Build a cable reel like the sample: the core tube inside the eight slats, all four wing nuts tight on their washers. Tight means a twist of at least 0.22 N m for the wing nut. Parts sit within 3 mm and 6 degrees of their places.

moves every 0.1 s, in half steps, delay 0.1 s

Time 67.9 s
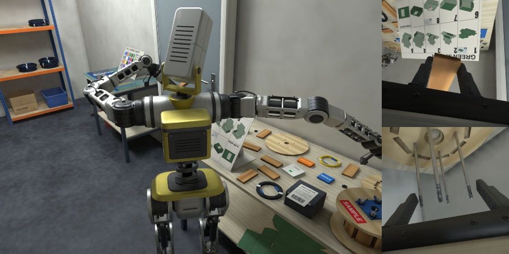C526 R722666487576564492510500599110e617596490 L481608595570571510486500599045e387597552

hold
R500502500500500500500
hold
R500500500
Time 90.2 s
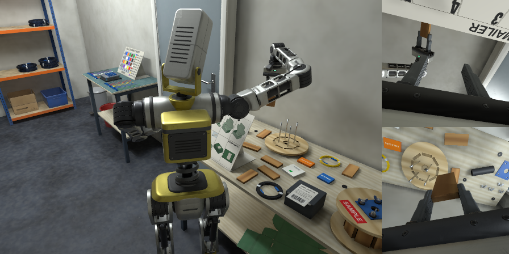C526 R609616601500600500408500539045e613573530 L539616577579500562438500579065e432648551

R566538519500478500500
R565540518500480500500
R564540515499480497500
R558542514501482498500
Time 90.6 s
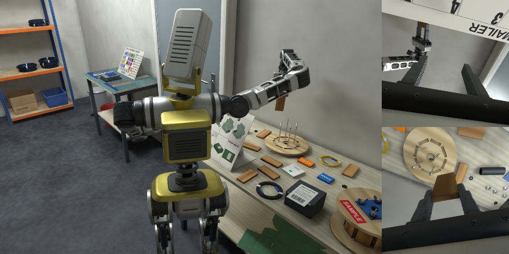C526 R624625604499600499403500524045e613576533 L539616577579500562438500579065e432648551

R552544512501484498500
R541550510501488498500
R531554508500492500500
R518560505500496500500
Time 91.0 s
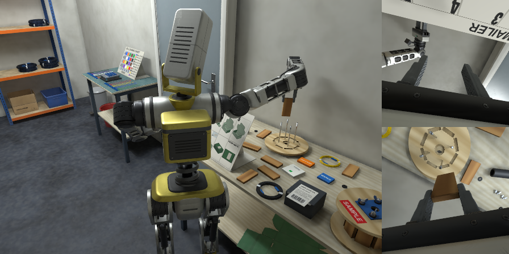C526 R634635607500600500401500513045e612578538 L539616577579500562438500579065e432648551

R509562504
R502562501
R498560499
R498562499
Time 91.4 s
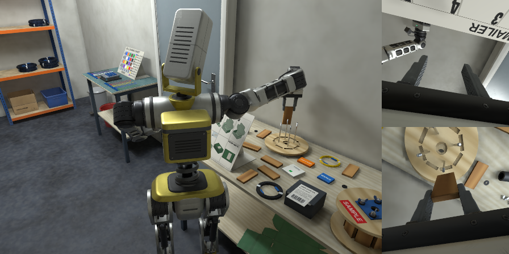C526 R636648607500600499401501512045e612582540 L539616577579500562438500579065e432648551

R499562502
R501556503
R503546499
R501532498
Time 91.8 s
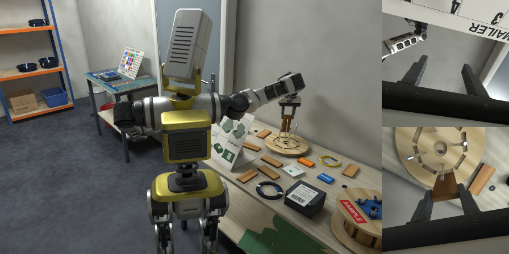C526 R636661607500600499401501512045e612586542 L539616577579500562438500579065e432648551

R501522498
R500510500
hold
hold
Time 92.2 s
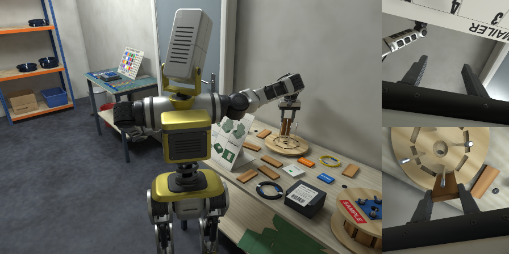C526 R636665607501600500401501512045e611587543 L539616577579500562438500579065e432648551

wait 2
R500504500
R500506500
R498508499
R498510499
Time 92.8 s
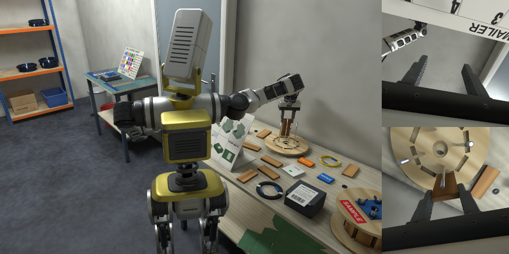C526 R636666607500600500401500512045e611587543 L539616577579500562438500579065e432648551

R499512497
R500510500
R500510500
R500508500
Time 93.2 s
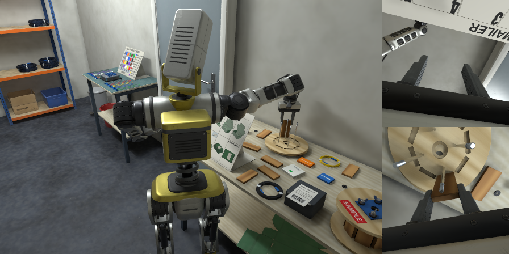C526 R636668607500600500401501512045e611588544 L539616577579500562438500579065e432648551

R500506500
R500504500
R500502500
hold
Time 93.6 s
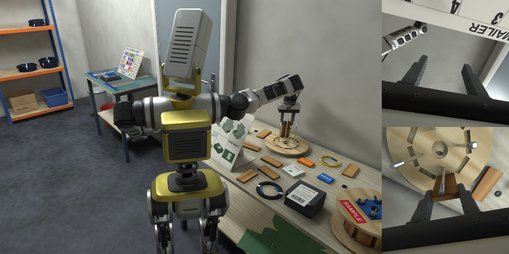C526 R636670607501600500401501512045e611588544 L539616577579500562438500579065e432648551

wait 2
R500502500
R500504500
R500506500
hold
R500506500
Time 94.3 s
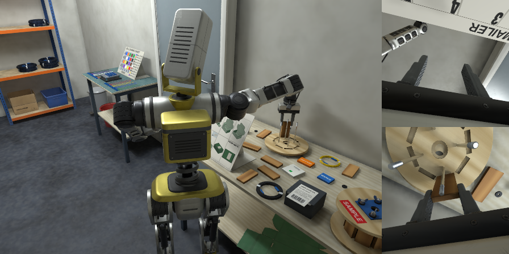C526 R636670607501600500401501512045e611589544 L539616577579500562438500579065e432648551

hold
hold
R501504498
R501502498
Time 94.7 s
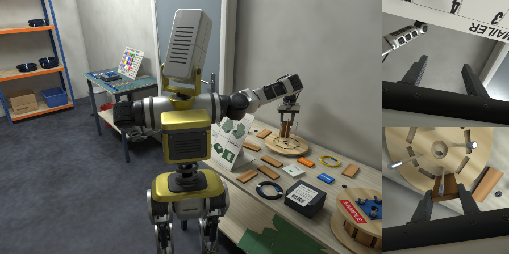C526 R635670607501600499401501512045e611589545 L539616577579500562438500579065e432648551

R501498498
R500496500
R500494500
R500494500
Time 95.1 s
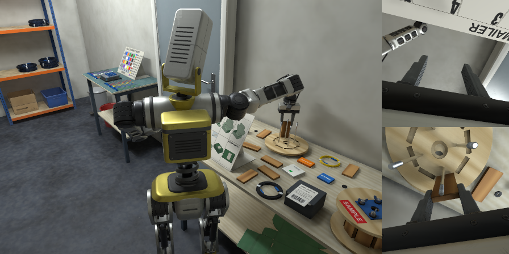C526 R636670607500600500401500512045e611589544 L539616577579500562438500579065e432648551

hold
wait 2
R500502500
R500504500
R500506500
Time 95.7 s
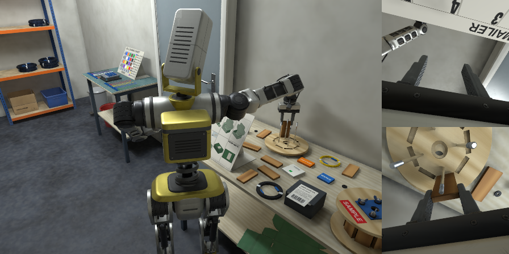C526 R636669607500600500401500512045e611588544 L539616577579500562438500579065e432648551

R500508500
R500510500
R501512498
R503514499
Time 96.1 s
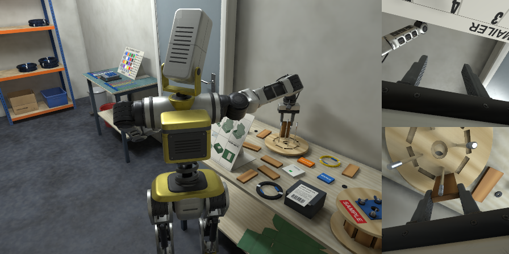C526 R635670607501600500401501512045e611589545 L539616577579500562438500579065e432648551

R504516498
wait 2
R502514497
R502512497
R502508497
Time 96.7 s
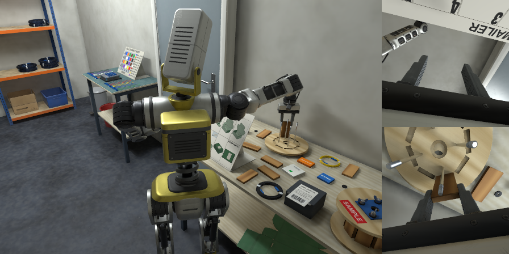C526 R635670607500600500401500512045e611589545 L539616577579500562438500579065e432648551

R503506495
R503502495
hold
R502500497
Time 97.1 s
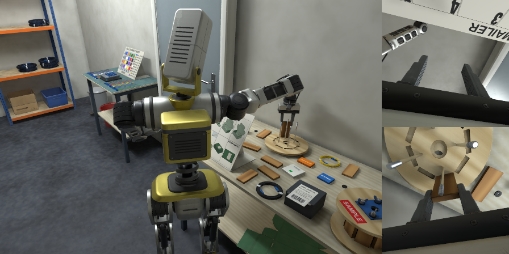C526 R636670607500600500401500512045e611589544 L539616577579500562438500579065e432648551

hold
hold
hold
R501500498500500500514
R501500498500500500513
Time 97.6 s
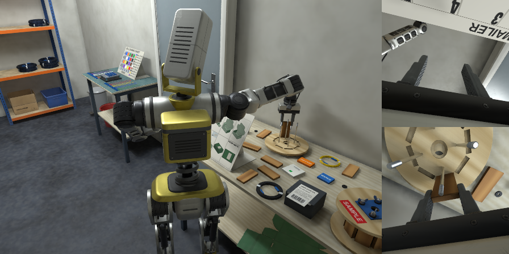C526 R636670607500600500401500512045e611589544 L539616577579500562438500579065e432648551

hold
R499500502
hold
hold
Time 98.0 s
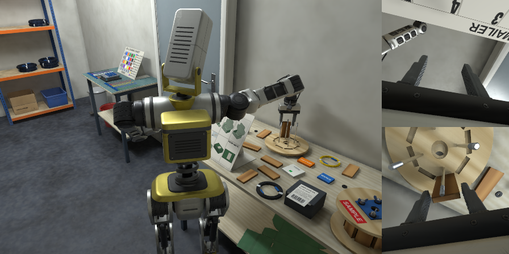C526 R636670606500600500401500512058e611589544 L539616577579500562438500579065e432648551

hold
hold
hold
R499500502
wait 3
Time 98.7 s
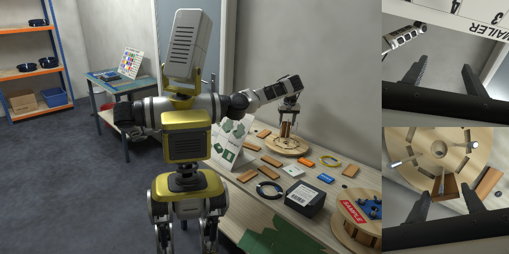C526 R636670607500600500401500512058e611589544 L539616577579500562438500579065e432648551

R500492500
R500484500
R501470498
R501458498
R501446498
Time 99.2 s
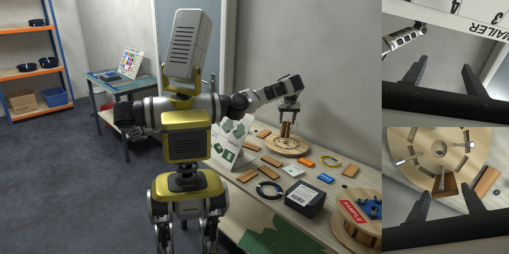C526 R636667607500600500401500512058e612588543 L539616577579500562438500579065e432648551

R499440497498498499500e503478485
R494444487500496500500e508484472
R489450476502492501505e518502454
R484464459502488501500e531548430
